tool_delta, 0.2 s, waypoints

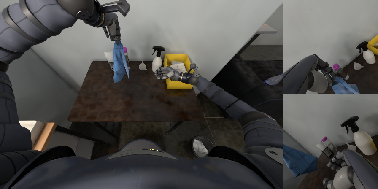R 103 450 436, -95 21 -22, -23 0 97, 32, tips 15 24 124, 21 71 126, 4 70 125, -13 71 122, -27 73 109. L -111 226 439, 6 97 24, -11 24 -96, 0, tips 15 -42 122, 20 -57 125, 4 -55 124, -13 -52 121, -27 -54 109. Base. Head 0 57. Camera 1300, 0 84 54, 100 0 0

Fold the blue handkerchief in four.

R500500500500500500501t500500500i500500499m500500500r500500500l500500500 L506499503497502490500t501493497i500507498m500501499r500499500l500499500
